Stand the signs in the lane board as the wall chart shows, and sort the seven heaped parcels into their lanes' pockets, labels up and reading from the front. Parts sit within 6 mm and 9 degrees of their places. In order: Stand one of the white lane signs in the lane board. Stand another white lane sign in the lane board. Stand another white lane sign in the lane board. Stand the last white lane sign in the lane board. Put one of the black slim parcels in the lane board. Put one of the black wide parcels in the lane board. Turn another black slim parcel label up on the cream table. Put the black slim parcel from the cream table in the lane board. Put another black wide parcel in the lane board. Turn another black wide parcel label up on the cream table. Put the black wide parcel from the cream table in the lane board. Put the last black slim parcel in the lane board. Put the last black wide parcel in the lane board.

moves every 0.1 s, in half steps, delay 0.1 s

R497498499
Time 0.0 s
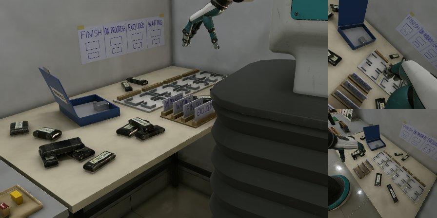C522 R534549526499600499417500556096t515488623i521606624m504606625r487607622l472604602e632501488

hold
Ri501500500r500489501l500498501
Ri502500500m501500500r500458494l502476507
Rm502500500r502437467l506446496
Rr503451448l507440468
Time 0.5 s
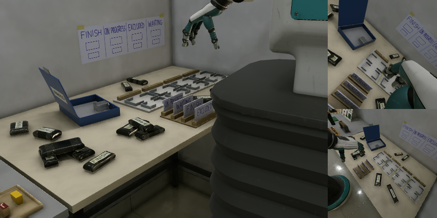C522 R534549526499600499417500556096t515488623i523605624m505606625r487575619l473587608e632501488

Ri501500500l505464455
Rl501490466
Rl500501485
Rt500501500i500499500m500499500r500501495
R497506497t500512501i500485501m500488500l500501497
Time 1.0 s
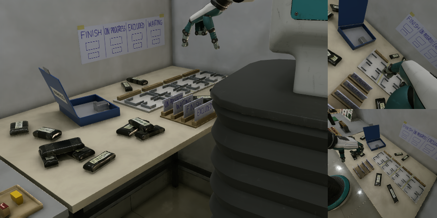C522 R534549526499600499417500556096t515488623i524605624m506606625r490539570l479538562e632501488

R500520492500502500500t500512501i500485501
R500542487500504500500t500514501i500488500m500488500
R503560484500506500500t500512500i500489500m500488500
R503578482500508500500t500513500i500488500m500488500
R506590479502508499500t500513500i500488500m501488500
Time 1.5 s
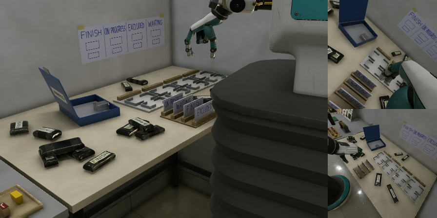C522 R534558524499600499419500558064t515507624i524584625m506587625r490540566l478539559e631514484

R506598477500508500500t500511500i500488500m501488500
R507602477499510498500t500510500i500489500m500488500
R506596479499510498500t500509500i500495500m500490500
R506586479502508499500t500503500i500497500
R505570482502506499500t500503500m500497500
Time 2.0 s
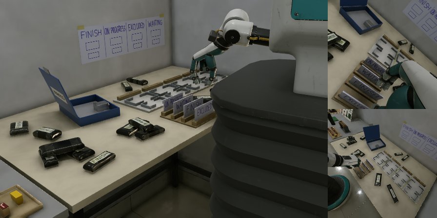C522 R536581519499600499423500564031t515523625i524569626m506569625r490540566l478539559e626541467

R503554484t500502499i500497499m500498499
R501532491t500508498i500495499m500496499r500500498l501500499
R501514496500502500500t500503500i500498500m500498500r500500499l501500500
Rt500505499i500498500m500498499r500500498l500500499
Rt500497501i500503501m500502501r500500501l500500501
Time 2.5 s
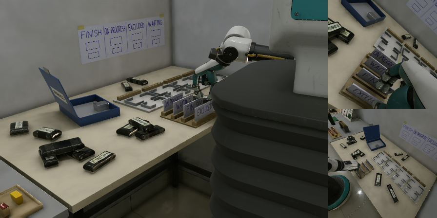C522 R537591517500600499425500566021t515529624i524565625m507565625r490540565l479539559e623549458

hold
hold
Rm500501500
R497494497
hold
hold
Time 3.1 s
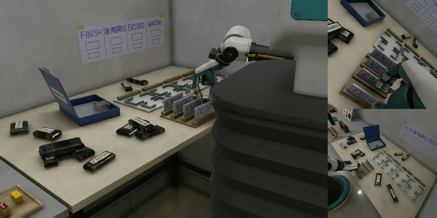C522 R537591517500600499425500566026t515526624i524567626m507567625r490540566l479539560e623549458

R497496499
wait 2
R497504499
R497512499
R497524499
R497530499
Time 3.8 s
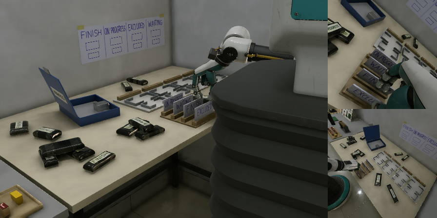C522 R537592517499600499425500566026t515526624i524567626m507567625r490540566l479539560e622550457

R497532499
R497532499
R497526499
R497520499502500499500
R497510499
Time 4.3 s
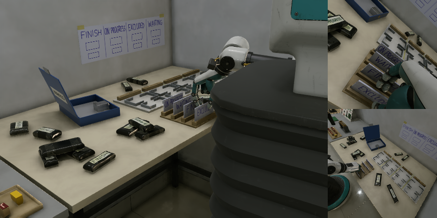C522 R537600517500600499425500566026t515526624i524567626m507567625r490540566l479539560e619554453

hold
hold
hold
Rt500505500i500494500m500495500
hold
Rt500505500i500493500m500494500
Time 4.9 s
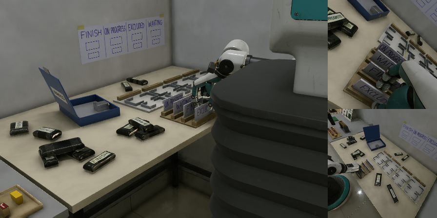C522 R537601517500600500425500566024t515527624i524566626m507566625r490540566l479539560e618554452

Rt500504500i500493500m500494500
Rt500504500i500493500m500494500
Rt500504500i500493499m500494500
Rt500505500i500494499m500494500
Rt500505500m500494500
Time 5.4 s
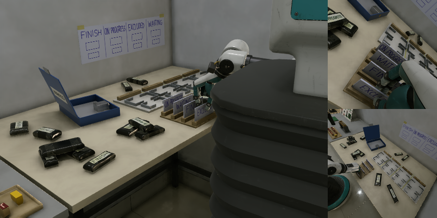C522 R537601517500600500425500566006t515535624i524555626m507556626r490540566l479539560e618554452

Rt500505500i500499500
Rt500507498i499497499m499497498r500500499l500500499
Rt501514495i498493497m499494496r500500497l500500497
Rt502519491i497490495m499491494l501500497
Rt502518492r500500497
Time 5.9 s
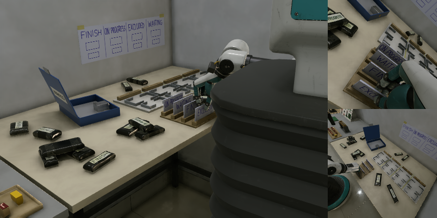C522 R537601517500600500425500566000t515538625i524552625m506552625r490540565l479539558e618554452

Rt502519492i497489496m499490495r500500497l501501498
Rr500500497l500500498
Rr500500497l500500498
Rr500500497l500500498
hold
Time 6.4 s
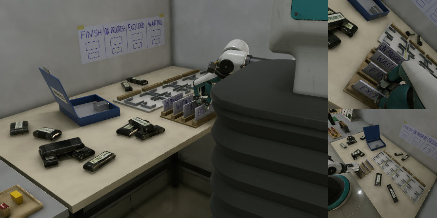C522 R537601517500600500425500566000t515538624i523551625m506551625r490540560l479539555e618554452

R500490500r500501498l500501498
R499482498
R499470498
R499460498m499491496r499501499l500501499
R500448500
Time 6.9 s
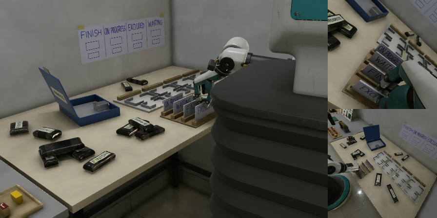C522 R537599517500600500425500567000t515538624i523551625m506551625r491541557l479541552e619553453

R500438500
R497434499m500491495r500502499
R497434497
R497444499
R497458499
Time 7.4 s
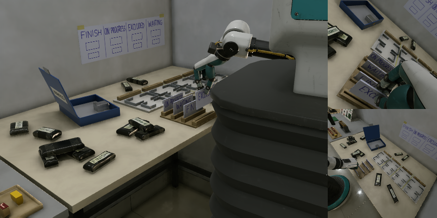C522 R537585517500600500425500567000t515538624i523551625m506551625r490543556l478542551e624547461

R497476499
hold
hold
hold
hold
B500496504
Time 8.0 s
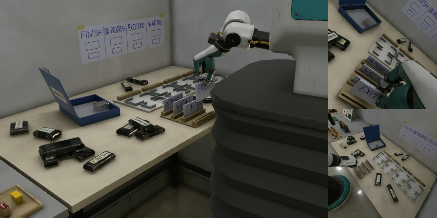C522 R537580517500600500425500566000t515538624i523551625m507551625r490543556l478542551e625543464

B501490512
B501482521
B502475528
R501500504 B503468536
B504462543
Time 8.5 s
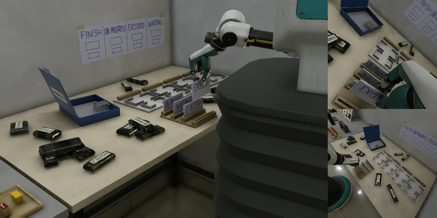C522 R533580521500600500422500562000t515538624i523551625m507551625r490543556l478542551e625543473

B504457549
B504454553
B505451556
B505450557
B505449558
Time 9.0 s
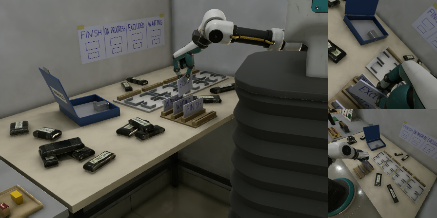C522 R518580533500600500412500548000t515538624i523551625m507551625r490543556l478542551e617543502

B505450558
B505452555
B505455552
B504459547
B503464541
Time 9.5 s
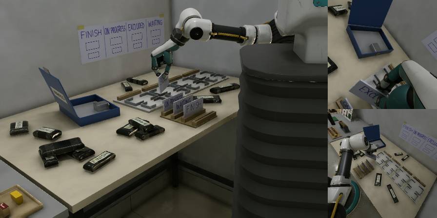C522 R499580543500600500404500529000t515538624i523551625m507551625r490543556l478542551e602543533

B502470534
B502476527
B501484518
B501492510
hold
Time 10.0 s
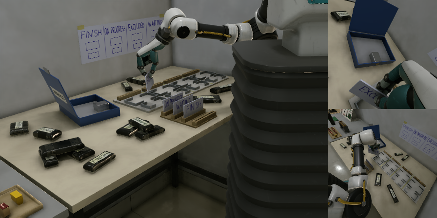C522 R487580547500600500402500517000t515538624i523551625m507551625r490543556l478542551e591544548

hold
hold
hold
hold
hold
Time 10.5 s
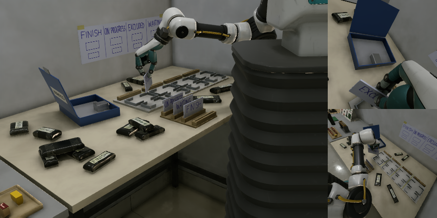C522 R486580547500600500401500517000t515538624i523551625m507551625r490543556l478542551e590543549

hold
hold
R499496498
R502498512500502500500
R504498528500506500500
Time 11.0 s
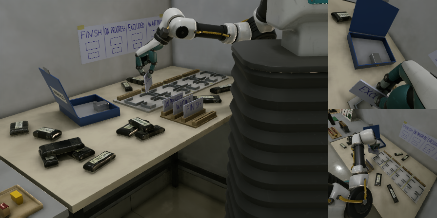C522 R486580547500600500401500517000t515538624i523551625m507551625r490543556l478542551e590543549

R507500550500510500500
R510500566500514500500
R513500582500518500500
R513500590500520500500
R513500596500520500500
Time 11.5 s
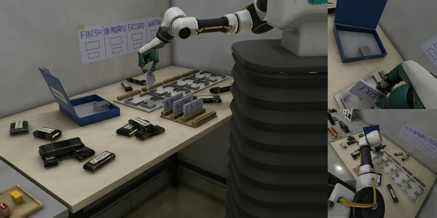C522 R489581560500600499403500525000t515538624i523551625m507551625r490543556l478542551e593529560

R515500596500520500500
R516500591501520502500
R515500577501516502500e466376538
R508500548500510500500e465408523
R503498518
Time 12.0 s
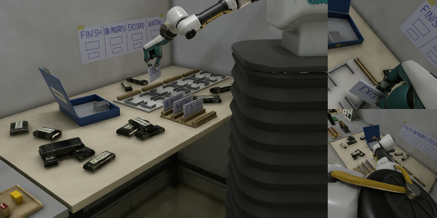C522 R492581582499600499409499541000t515538624i523551625m507551625r490543556l478542551e590502573

hold
hold
hold
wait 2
R501496502
R502494512500502500500
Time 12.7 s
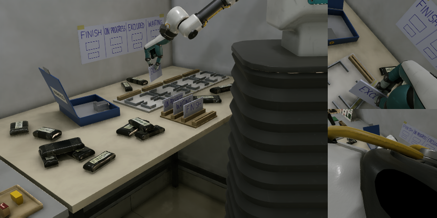C522 R492582585499600499409500542000t515538624i523551625m507551625r490543556l478542551e587496574

R502494533501504502500e500502500
R503492556501506502500
R505494572503508501500e505516496
R510494587503512501500e511532495
R519498601503516503500
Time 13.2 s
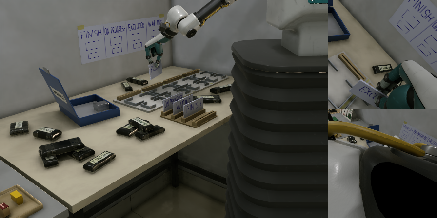C522 R492581594499600500411499545000t515538624i523551625m507551625r490543556l478542551e587496574

R529500614502518506500
R539508618504518505500
R547516611504518505500t503518493
R552528599503518503500
R553534582503516503500
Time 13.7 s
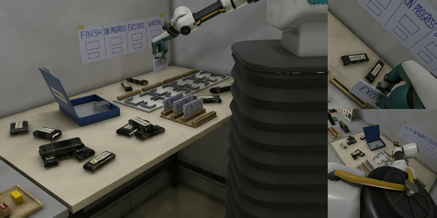C522 R499583621495600501418495557000t515538624i523551625m507551625r490543556l478542551e589507571

R549538562503514503500
R546538547505512503500
R537534531505510503500
R526526517503508501500
R514512506
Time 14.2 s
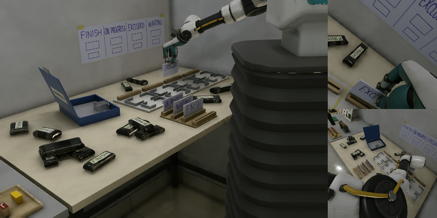C522 R510593637493600504425492566000t515538624i523551625m507551625r490543556l478542551e588518567

hold
hold
R501496496
hold
hold
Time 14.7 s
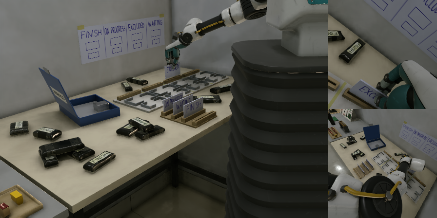C522 R512595638493600504426492567000t515538624i523551625m507551625r490543556l478542551e587520566

R501496496
R501500497503500501500
R503502497
R503502495
R503500495
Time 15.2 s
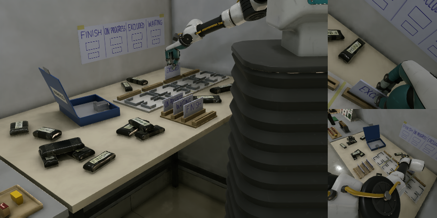C522 R512596639492600505426491567000t515538624i523551625m507551625r490543556l478542551e587521566

hold
R501496496
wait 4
R502494493
hold
R502494493
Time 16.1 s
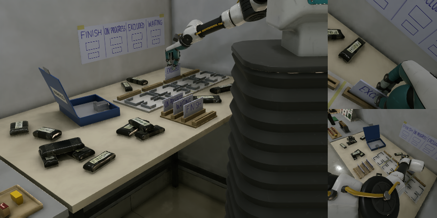C522 R512597639492600505426491567000t515538624i523551625m507551625r490543556l478542551e587522565

hold
hold
hold
R499494496498498501500
R499496496
Rt502518494
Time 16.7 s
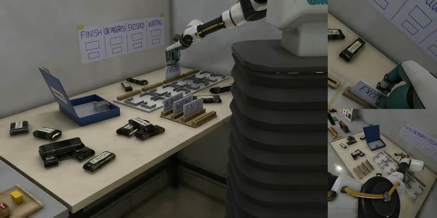C522 R512596638492600505426491567000t515538624i523551625m507551625r490543556l478542551e587521566

hold
hold
hold
R500496494
R500500494
R500502494
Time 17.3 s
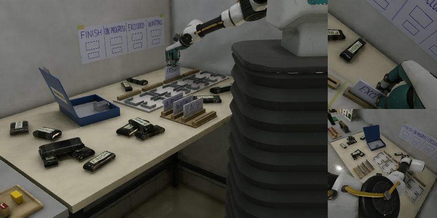C522 R512597638492600504426491566000t515538624i523551625m507551625r490543556l478542551e587522566

R503504495
R503504495
R500504494
R500502494
R501502496
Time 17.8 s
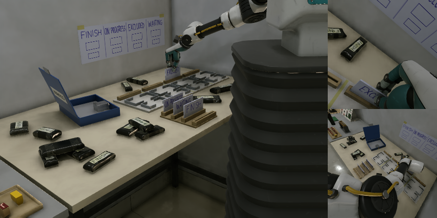C522 R512599638492600504426491566000t515538624i523551625m507551625r490543556l478542551e586523565

R501504496
R501504496
R501504496
R501498496
hold
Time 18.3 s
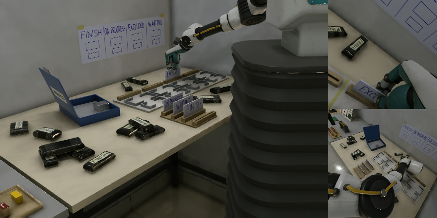C522 R512600638492600504426491566000t515538624i523551625m507551625r490543556l478542551e585525564

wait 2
Rt501514495i498492497m499493496
Rt500505499i500497499m500498499
Rt500499500i500501500m500501500
Rt500497500i500504500m500503500
Rt500495500i500507501m500505500
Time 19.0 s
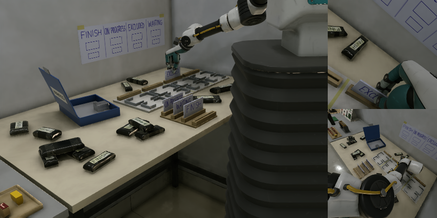C522 R512600638492600504426491566000t515537625i524552626m507552626r490543556l478542551e584525564

Rt500487499i500513499m500515499r500498503l500499502
Rt500491500i500512500m500513500r500498506l501498506
Rt500496500m499508500r500498506
Ri500503500r500500502l500500502
Rr500500502l500500502
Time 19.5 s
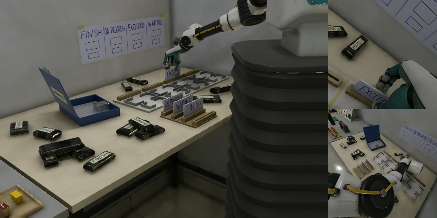C522 R512601638492600504426491566025t515526624i524566626m507567625r490541562l479539556e584525564

Rr500500502
Rl501499503
Rr500500502
Rr500500502l500500501
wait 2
R501480496
R500462494
R497446482
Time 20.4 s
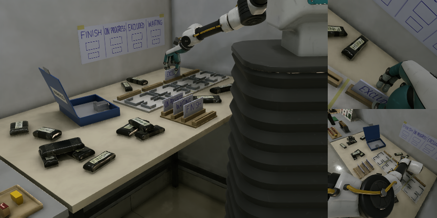C522 R512600638492600504426491566025t515527625i524567625m506567625r490541566l479539560e585525564

R489446464
R474460435499500498500
R463478409
R461490393497500497500
R462492392
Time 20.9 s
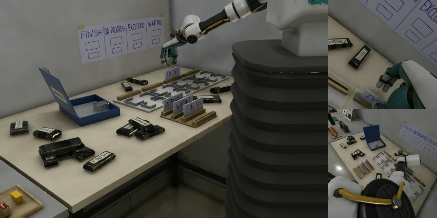C522 R507591628493600504426492566025t515527625i524567625m506567625r490541566l479539560e592513569

R467492393
R472494389497500499500
R480494389497500497500
R487494389497500497500
R493494389497500497500
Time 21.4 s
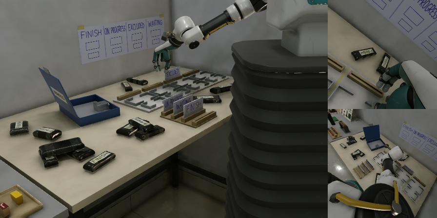C522 R500590603494600503426494567025t515527625i524567625m506567625r490541566l479539560e595514568

R497496388
R501496389497500497500
R507496389
R512496390499500496500
R519498392
